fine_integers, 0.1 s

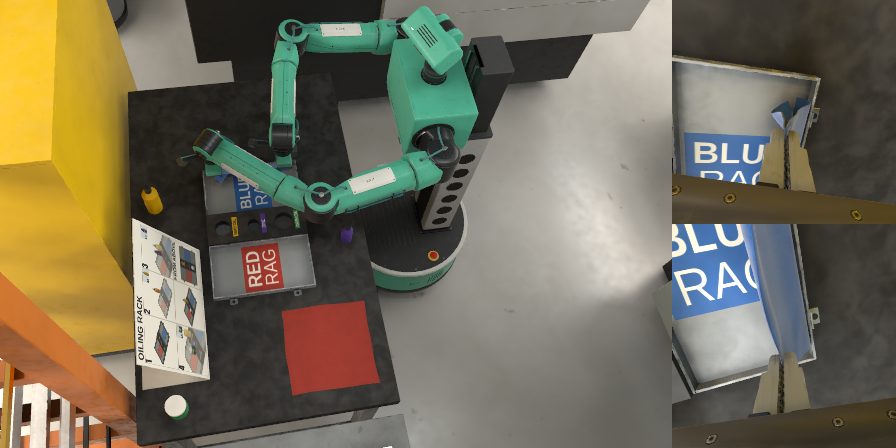R 542 93 105, -1 -20 -98, -1 -98 20, 3. L 761 96 103, 0 -20 -98, 0 -98 20, 2. Base. Camera 643 1214 1842, -12 -44 -89, -99 16 6
54181,9310,10488,29433,-118,-118,259,76051,9567,10343,29424,-10,-56,248,0,0,0

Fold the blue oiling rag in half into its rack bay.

54183,11109,9174,28866,-120,-90,564,76067,11362,9005,28791,-22,50,434,-13,-4,2
